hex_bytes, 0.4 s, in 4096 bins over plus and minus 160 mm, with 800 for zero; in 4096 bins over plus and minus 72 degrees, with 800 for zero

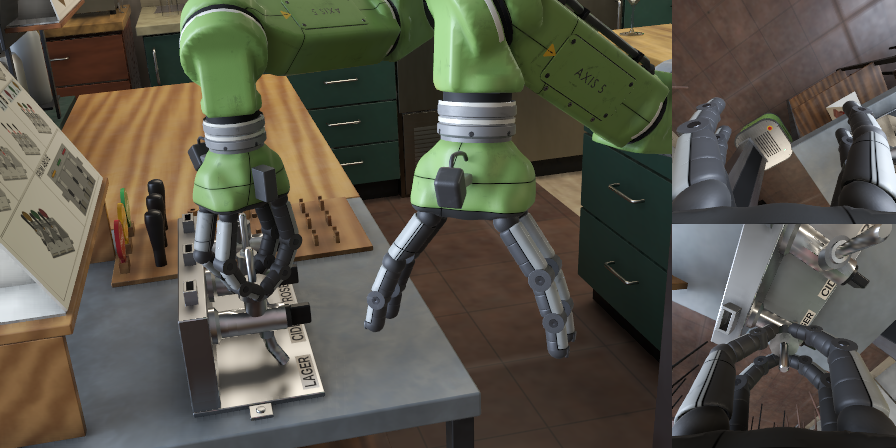R -115 376 771, 0 100 -1, 77 1 64, 9, tips 19 -13 146, 18 12 145, -18 4 142, -18 -8 144. L 83 334 586, -8 98 -18, -92 0 39, 126, tips 18 74 147, 18 -74 147, -18 -74 147, -18 74 147. Base. Camera 501, -3 38 92, 100 7 0

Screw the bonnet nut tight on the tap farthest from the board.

8057FE801804803D2AFFF7FF7F180F80081880D80080C80D8007E0810800800800800800800000800800800800800800800800800800800800800800800
